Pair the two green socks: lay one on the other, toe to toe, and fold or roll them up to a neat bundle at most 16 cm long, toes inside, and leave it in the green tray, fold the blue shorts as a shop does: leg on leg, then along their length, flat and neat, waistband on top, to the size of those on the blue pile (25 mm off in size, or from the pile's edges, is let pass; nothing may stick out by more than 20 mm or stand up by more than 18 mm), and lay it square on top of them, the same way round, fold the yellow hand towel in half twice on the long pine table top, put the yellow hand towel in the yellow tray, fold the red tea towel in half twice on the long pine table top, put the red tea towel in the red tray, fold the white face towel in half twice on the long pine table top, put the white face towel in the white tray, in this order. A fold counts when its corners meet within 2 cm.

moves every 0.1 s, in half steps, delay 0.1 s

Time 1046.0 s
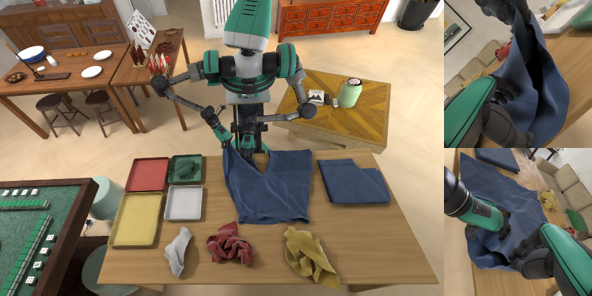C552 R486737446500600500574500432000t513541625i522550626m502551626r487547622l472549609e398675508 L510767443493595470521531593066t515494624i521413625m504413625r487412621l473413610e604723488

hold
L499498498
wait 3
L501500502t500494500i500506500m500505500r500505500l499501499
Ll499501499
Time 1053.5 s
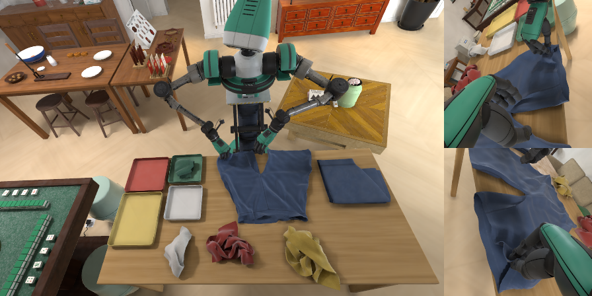C552 R482767448500600500574500432000t513541625i522550626m502551626r487547622l472549609e400684508 L536745442500600499587500549048t515484624i521422625m504422625r487421621l472419609e634688487

R533506503e512510476
R527504503
R519500499
R511502502
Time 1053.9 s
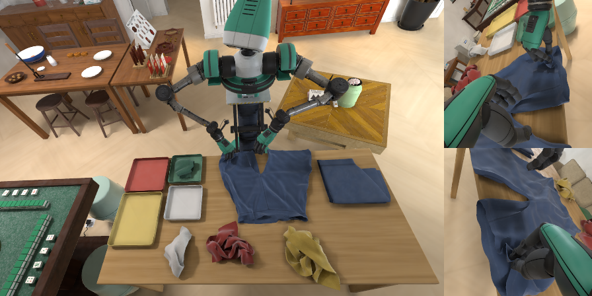C552 R489768448500600500574500432000t513541625i522550626m502551626r487547622l472549609e402686503 L536745442500600500587500549048t515484624i521422625m504422625r487421621l472419609e634688487

R504500500
R503500501
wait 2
Rt506535481
Rt505524489i498489495m502496497r500506501l499506501
Rt503500497i499507499m501510499r500514501l498515501
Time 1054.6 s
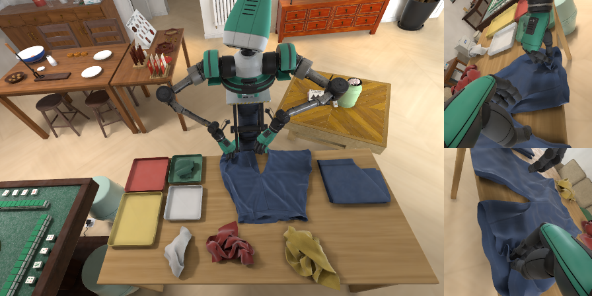C552 R490768448500600500574500432000t513541625i522550626m502551626r487547622l472549609e403687502 L536745442500600500587500549048t515484624i521422625m504422625r487421621l472419609e634688487

Rt502483500i499519501m501514500r499522500l499521500
Rt502479500i500521500m501519500r500517500l500516500
Rt501479501i500518499m501515500r501508499l501509499
Rt500491500i500507499m501508500r501505499l502506499
